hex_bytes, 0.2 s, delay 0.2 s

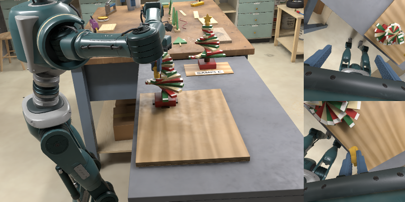R -13 462 1144, -1 100 -1, 90 0 -43, 12. L -125 277 1481, 0 100 0, 44 0 -90, 110. Base. Camera 708, -3 47 88, 100 7 0

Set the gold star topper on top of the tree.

9D27D76F07FB80C639EEF800800800800800800000800800800
